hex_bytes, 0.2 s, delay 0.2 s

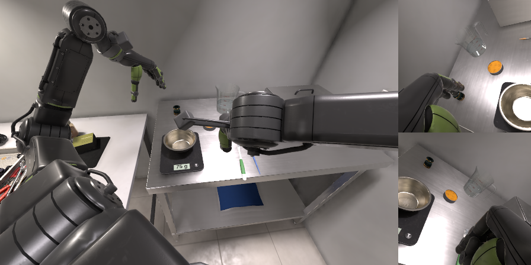R 68 307 290, -1 99 11, 9 -11 99, 0, tips 21 44 80, 18 46 124, 6 44 74, -10 40 66, -22 38 60. L -165 238 471, 0 100 0, -62 0 -79, 96, tips 15 12 123, 21 -106 124, 4 -106 125, -13 -107 122, -28 -104 102. Camera 1356, 0 67 75, 100 0 0

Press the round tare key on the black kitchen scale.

9078D394F7A783363DFFF8008008008008008008008008008008008008008008008017F9802800800800000800800800800800800800800800800800800800800800
